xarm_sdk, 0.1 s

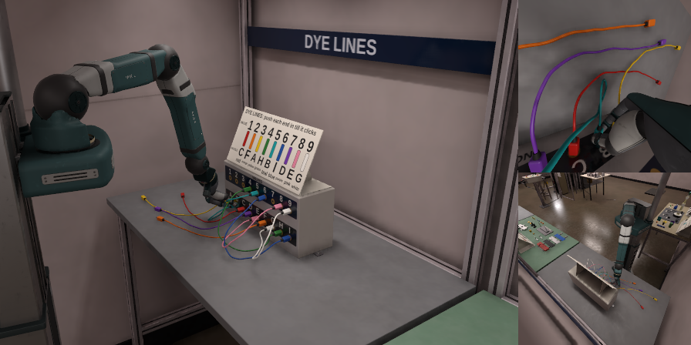R 555 347 61, 84 -8 -54, -31 74 -59, 0, tips 18 37 124, 16 59 126, 7 45 63. Base. Camera 89 -1151 737, 33 88 -34, 93 -36 -1
arm.set_servo_cartesian([555.5, 347.3, 61.2, -132.4, 36.4, -124.1])
arm.set_gripper_position(3)
arm.move_thumb(18.5, 36.6, 123.9)
arm.move_index(15.6, 59.2, 125.6)
arm.move_middle(6.6, 44.7, 62.5)
base.move(0.0, 0.0, 0.0)

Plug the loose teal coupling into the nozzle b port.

arm.set_servo_cartesian([556.7, 345.8, 62.2, -132.3, 36.9, -124.0])
arm.set_gripper_position(29)
arm.move_thumb(18.5, 33.6, 123.9)
arm.move_index(15.6, 61.8, 125.7)
arm.move_middle(6.6, 44.7, 62.4)
